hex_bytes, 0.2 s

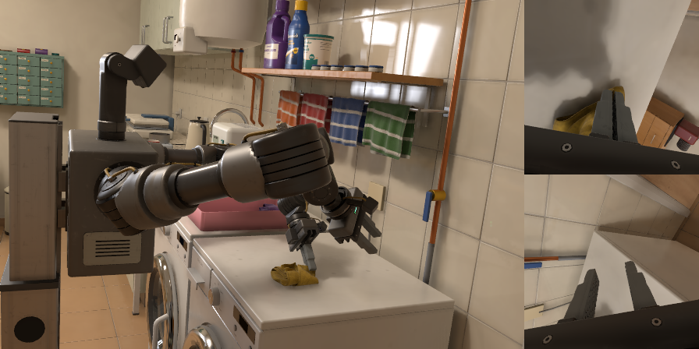R 271 326 1082, 69 64 34, -27 66 -70, 34. L 176 491 1336, 26 70 -66, 26 -71 -65, 2. Base. Camera 1375, 2 18 98, 100 -8 0

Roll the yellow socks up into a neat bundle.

800800800800800800B147EB86E7A3800800800F93800800800
